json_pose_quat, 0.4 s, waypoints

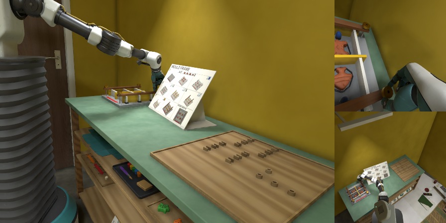R 389 -712 876, -1 0 -100, 97 -23 -1, 13, tips 15 28 124, 15 68 126, 7 43 74, -10 40 66, -21 39 59. Base. Camera -1048 -721 1126, 96 -5 -27, -4 -100 5
{"arm": {"position": [0.389, -0.712, 0.876], "rotation": [0.000, -0.785, -0.619, 0.004], "gripper": 0.013, "thumb": [0.015, 0.028, 0.124], "index": [0.015, 0.068, 0.126], "middle": [0.007, 0.043, 0.074], "ring": [-0.010, 0.040, 0.066], "little": [-0.021, 0.039, 0.059]}, "base": [0.000, 0.000, 0.000]}

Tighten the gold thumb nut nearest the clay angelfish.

{"arm": {"position": [0.390, -0.713, 0.877], "rotation": [-0.002, -0.888, -0.461, 0.005], "gripper": 0.000, "thumb": [0.018, 0.057, 0.113], "index": [0.020, 0.036, 0.113], "middle": [0.007, 0.043, 0.071], "ring": [-0.010, 0.040, 0.063], "little": [-0.020, 0.039, 0.056]}}
